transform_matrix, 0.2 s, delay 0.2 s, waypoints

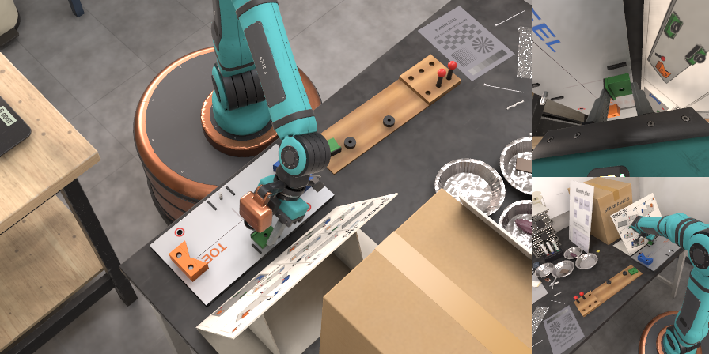R 431 -458 53, -15 -52 -84, 96 -28 0, 38. Camera 861 -1051 1528, -29 42 -86, 85 52 -4
matrix: 0.233 0.961 -0.147 0.431 0.808 -0.275 -0.520 -0.458 -0.541 0.002 -0.841 0.053; gripper: 0.038

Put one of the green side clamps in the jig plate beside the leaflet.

matrix: 0.232 0.961 -0.148 0.431 0.808 -0.275 -0.520 -0.459 -0.541 0.002 -0.841 0.041; gripper: 0.028
